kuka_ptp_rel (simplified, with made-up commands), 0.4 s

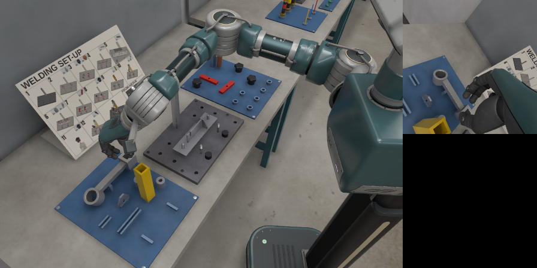R joints 95 24 -94 89 61 -81 71, 634 -18 200, -5 -8 -100, 100 -8 -5, 23, tips 15 28 124, 24 66 126, 6 65 126, -10 40 66, -22 39 60. Torso joints 686. Base. Camera 399 471 860, 3 -65 -76, -100 -6 1

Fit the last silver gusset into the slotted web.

PTP_REL {A1 -7.24, A2 -12.83, A3 -4.81, A4 -16.03, A5 -5.89, A6 -2.67, A7 13.67}
GRIP(22.9)
